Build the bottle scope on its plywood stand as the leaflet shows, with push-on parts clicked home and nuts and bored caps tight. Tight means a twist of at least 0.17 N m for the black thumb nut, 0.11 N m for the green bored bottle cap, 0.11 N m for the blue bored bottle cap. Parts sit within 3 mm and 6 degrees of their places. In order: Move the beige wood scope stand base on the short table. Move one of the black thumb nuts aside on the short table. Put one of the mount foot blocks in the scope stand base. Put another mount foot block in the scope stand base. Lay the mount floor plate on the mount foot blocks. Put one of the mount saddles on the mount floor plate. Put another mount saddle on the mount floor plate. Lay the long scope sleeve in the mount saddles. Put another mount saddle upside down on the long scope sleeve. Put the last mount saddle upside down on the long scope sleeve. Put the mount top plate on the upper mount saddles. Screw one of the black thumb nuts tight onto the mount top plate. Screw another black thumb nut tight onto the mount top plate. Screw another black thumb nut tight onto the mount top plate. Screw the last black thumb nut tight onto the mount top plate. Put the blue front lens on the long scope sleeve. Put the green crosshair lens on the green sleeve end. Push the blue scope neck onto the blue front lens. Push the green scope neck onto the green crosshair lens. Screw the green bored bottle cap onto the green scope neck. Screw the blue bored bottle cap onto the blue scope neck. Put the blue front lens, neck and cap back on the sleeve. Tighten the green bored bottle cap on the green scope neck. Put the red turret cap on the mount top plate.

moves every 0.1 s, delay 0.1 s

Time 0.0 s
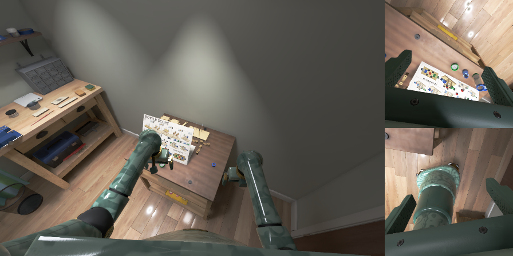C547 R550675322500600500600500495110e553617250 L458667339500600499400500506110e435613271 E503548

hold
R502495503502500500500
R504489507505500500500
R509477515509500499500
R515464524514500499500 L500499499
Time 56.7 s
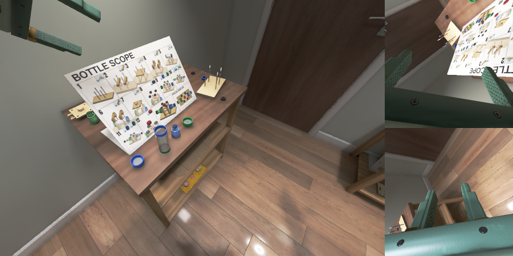C547 R643573301525565572538562432038e621577201 L443527346563561547424561523110e377548284 E503548

B502540454
B502537458
B502532462
B502529465
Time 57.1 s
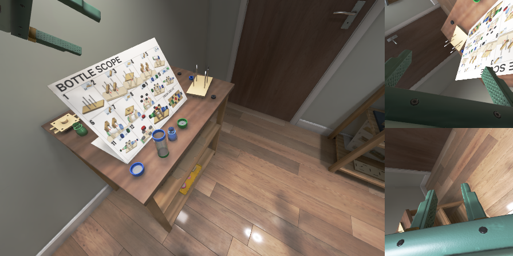C547 R643573301525564572538563432038e622577201 L443527346563561547424561523110e377548284 E503548

B501526470
B501522474
B501518479
B500514483
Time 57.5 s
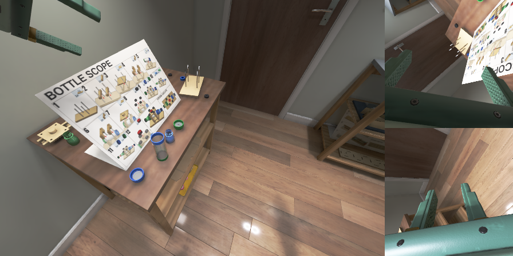C547 R643573301525564572538563432038e621577202 L443527346563561547424561523110e377548284 E503548

B500511487
B500507492
hold
hold
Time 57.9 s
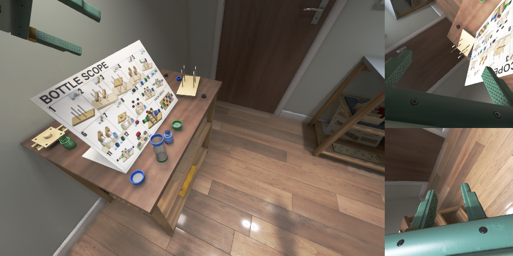C547 R643573301525564572538562432038e622577202 L443527346563561547424561523110e377548284 E503548

hold
hold
hold
hold
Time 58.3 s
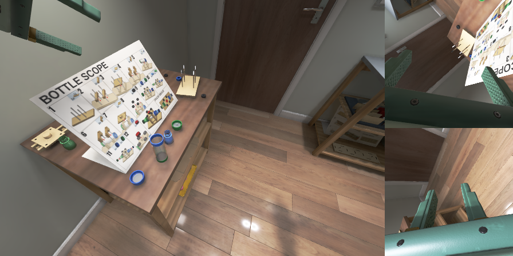C547 R643573301525565572537563432038e621577202 L443527346563561547424560523110e377548284 E503548

hold
B497506495
B493517486
B488527477
B485534471
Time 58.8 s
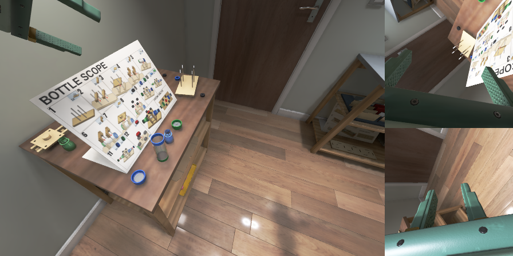C547 R643573301524565572537562431038e621577201 L443527346563561547424560523110e377548284 E503548

B484536470
B485534471
B489527477
B493517486
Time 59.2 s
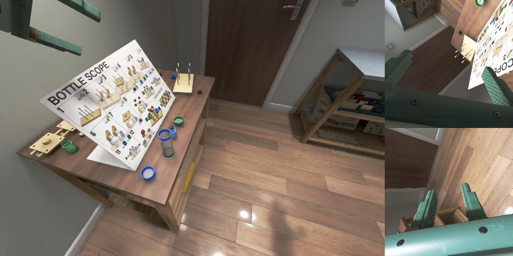C547 R643572301525564572538563432038e622578202 L443527346563561547424561523110e377548284 E503548

hold
hold
hold
hold
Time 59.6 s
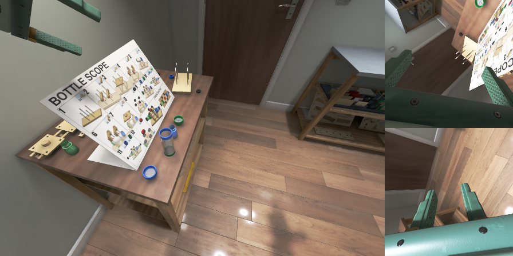C547 R643573301525565572537563432038e621577202 L443527346563561547424560523110e377548284 E503548

hold
Le494492494
Le488483487
Le487480484
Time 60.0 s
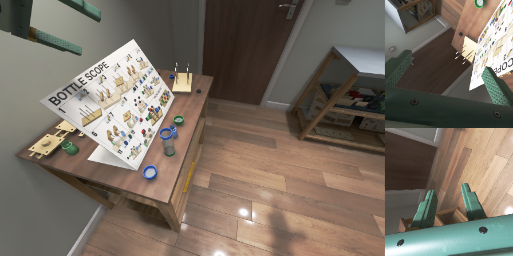C547 R643573301525565572537563432038e621577201 L443527345563562547424560523110e374544281 E503548

Le489481485
Le490481485
Le492480486
L500499499e494482488
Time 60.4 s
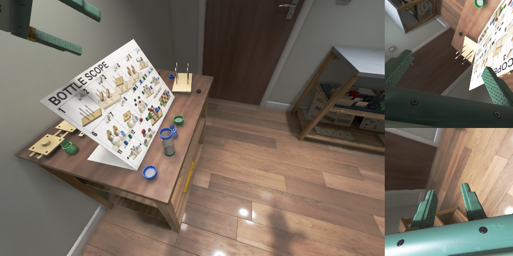C547 R643573301525565572537563432038e621577201 L443527346563562547424560523110e371538276 E503548

Le495484489
Le496484490
Le496486490
Le497487492
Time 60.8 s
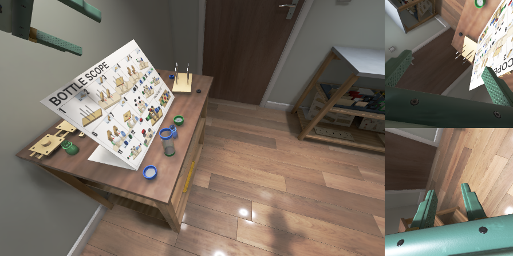C547 R643573301525565572537563432038e621577202 L443527346563561547424560523110e369531271 E503548

hold
hold
hold
hold
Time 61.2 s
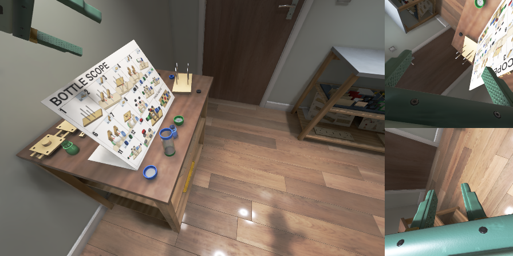C547 R643573301525565572538562432038e621578202 L443527346563561547424561523110e368528269 E503548

hold
L492500499502502504500
L482500499503505508500
L468500499506508514500
L455501499509512521492
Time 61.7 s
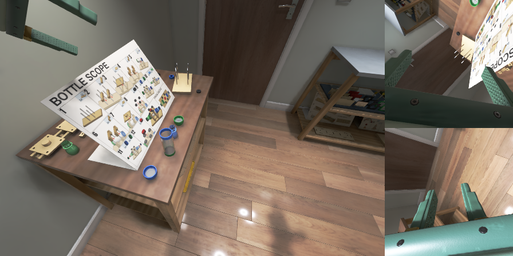C547 R643573301525565572537563432038e621578202 L439527346561564547421555527110e368528269 E503548

Re500501500 L449501499510514525500e497495492
L448501500510515526463
L455501502508515525500
L462502504506516525463
